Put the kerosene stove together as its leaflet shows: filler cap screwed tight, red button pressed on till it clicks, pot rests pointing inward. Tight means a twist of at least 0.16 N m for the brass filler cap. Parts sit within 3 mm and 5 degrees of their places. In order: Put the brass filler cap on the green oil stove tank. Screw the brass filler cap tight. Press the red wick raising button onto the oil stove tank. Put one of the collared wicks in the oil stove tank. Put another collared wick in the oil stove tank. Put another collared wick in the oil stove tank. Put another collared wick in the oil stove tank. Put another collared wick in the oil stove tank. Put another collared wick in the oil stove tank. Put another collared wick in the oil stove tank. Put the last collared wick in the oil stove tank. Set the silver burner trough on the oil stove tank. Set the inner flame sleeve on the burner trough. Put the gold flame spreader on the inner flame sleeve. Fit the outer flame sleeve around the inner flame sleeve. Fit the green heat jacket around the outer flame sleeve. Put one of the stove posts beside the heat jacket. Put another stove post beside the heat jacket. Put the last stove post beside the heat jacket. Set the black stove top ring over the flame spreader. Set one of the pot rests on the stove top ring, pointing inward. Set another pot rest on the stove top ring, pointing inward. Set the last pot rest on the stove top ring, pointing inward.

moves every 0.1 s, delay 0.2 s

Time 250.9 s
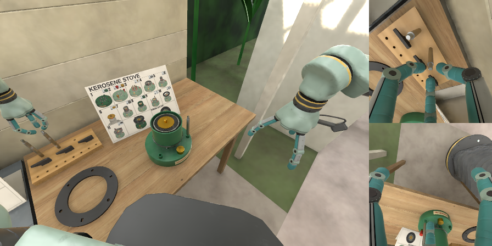C545 R572595323500600500415500448142t500418647i571540647m429541647e625537276 L343618361500600500434500575023t500520646i517491646m483490646e366550294

hold
hold
hold
L501498499t500496500i497502500m504502500
hold
L501499499t500496500m504502500
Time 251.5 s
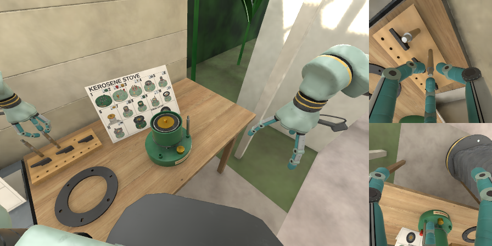C545 R572595323500600500415500448142t500418647i571540647m429541647e626537276 L343621361500600500433500574023t500520646i517491646m483490646e366552294

Lt500496500i496502500m504503500
Lt500496500m504503500
Lt500496500i496502500m504503500
Lt500496500i496502500m504502500
Lt500496500i496502500m505502500
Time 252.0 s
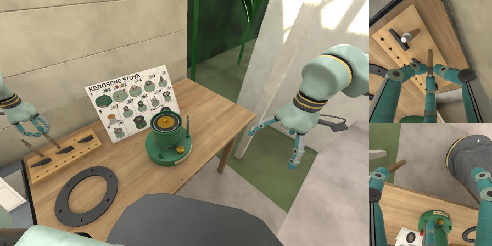C545 R572595323500600500415500448142t500418647i571540647m429541647e626537276 L343622361500600500433500574010t500513646i512493646m489494647e366552295

Lt500500499i499500500m502501499
Lt500495497i492505495m509505494
Lt500489493i485509489m516509488
Lt500485492i480511486m519511486
Li481510487
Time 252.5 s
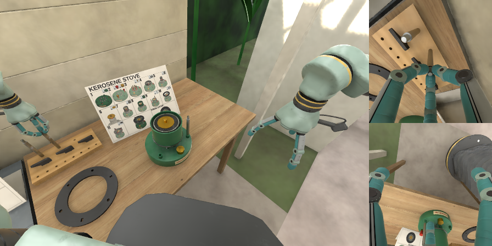C545 R572595323500600500415500448142t500418647i571540647m429541647e625537276 L343622361500600500433500574005t500511646i510495646m491495646e366552295

Lm518509488
L501498498
L501499498
hold
L501499499
L501499499
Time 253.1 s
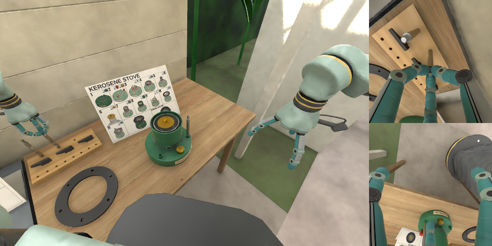C545 R572595323500600500415500448142t500418647i571540647m429540647e626537276 L343622361500600500433500574004t500510645i509495646m492496645e366552295

L501500499
L501496498
L501488498
L503475498
L506460498
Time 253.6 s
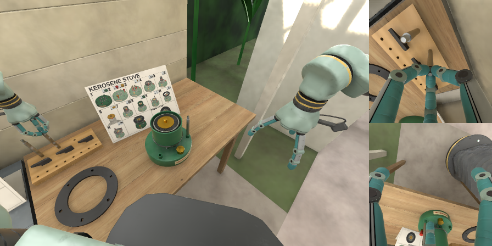C545 R572595323500600500415500448142t500418647i571540647m429540647e625537276 L343621361500600500433500574004t500510645i509495646m492496645e366552295

L516454496
L529457494
L544468492
L556481491499500500500
L563489490
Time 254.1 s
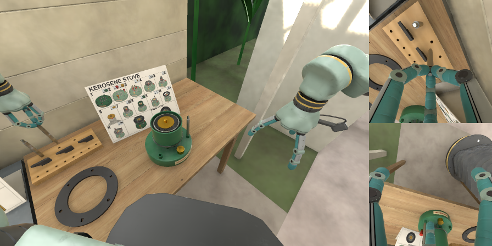C545 R573595323500600500415500448142t500418647i571540647m429541647e626537276 L351606360500600501433499574003t500510645i509495646m492496645e364547289

L566493490
L567494490
L567494489
L567494489e505495510
L567494489e507493514
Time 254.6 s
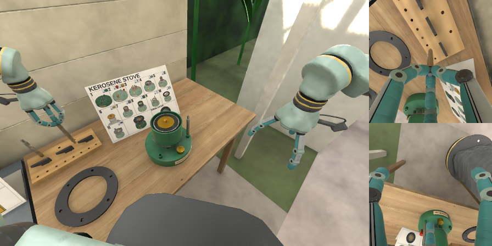C545 R572595323500600500415500448142t500418647i571540647m429541647e625537276 L379603356500600500433500574003t500510645i509495646m492496645e362547287

L567494489e510491519
L567495489e512492522
L567494489e516490527
L567494489
L566493490
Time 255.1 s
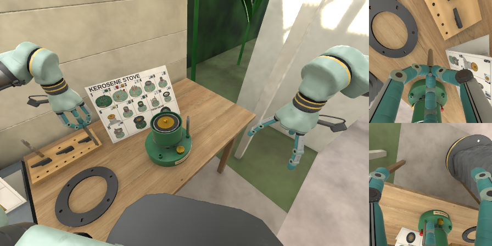C545 R572595323500600500415500448142t500418647i571540647m429541647e625537276 L407601351500600500433500574003t500510645i509495646m492496645e366545294

L567494490
L566495490
L567494489
L566494489i482511487m517509489
L566494489e543490540
